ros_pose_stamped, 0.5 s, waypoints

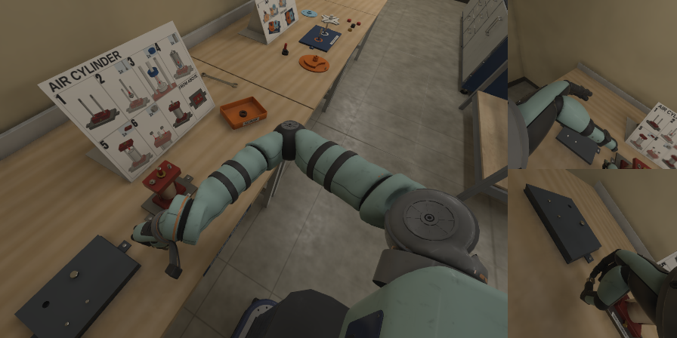R 495 -34 37, 0 1 -100, 94 33 1, 3, tips 15 27 90, 15 49 91, 5 36 59. L 481 154 353, 52 -74 -43, -70 -66 28, 81, tips 13 10 103, 18 -89 104, 3 -89 105. Base. Camera 255 17 596, 24 -54 -81, -85 -52 10
right_pose: {position: {x: 0.4951, y: -0.0344, z: 0.0373}, orientation: {x: 0.579, y: 0.815, z: 0.004, w: 0.000}}
right_gripper: {position: 0.0030}
right_thumb: {thumb_x: 0.0149, thumb_y: 0.0272, thumb_z: 0.0897}
right_index: {index_x: 0.0153, index_y: 0.0490, index_z: 0.0908}
right_middle: {middle_x: 0.0054, middle_y: 0.0365, middle_z: 0.0594}
left_pose: {position: {x: 0.4812, y: 0.1537, z: 0.3530}, orientation: {x: 0.802, y: -0.267, z: 0.432, w: 0.316}}
left_gripper: {position: 0.0806}
left_thumb: {thumb_x: 0.0127, thumb_y: 0.0103, thumb_z: 0.1033}
left_index: {index_x: 0.0178, index_y: -0.0890, index_z: 0.1043}
left_middle: {middle_x: 0.0034, middle_y: -0.0895, middle_z: 0.1053}
base: {forward: 0.0000, left: 0.0000, turn_left: 0.000}

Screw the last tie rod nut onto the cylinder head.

right_pose: {position: {x: 0.5073, y: -0.1113, z: 0.1231}, orientation: {x: 0.579, y: 0.815, z: 0.003, w: 0.000}}
right_gripper: {position: 0.0000}
right_thumb: {thumb_x: 0.0154, thumb_y: 0.0346, thumb_z: 0.0867}
right_index: {index_x: 0.0164, index_y: 0.0428, index_z: 0.0880}
right_middle: {middle_x: 0.0054, middle_y: 0.0365, middle_z: 0.0559}
left_pose: {position: {x: 0.4811, y: 0.1535, z: 0.3530}, orientation: {x: 0.802, y: -0.268, z: 0.431, w: 0.315}}
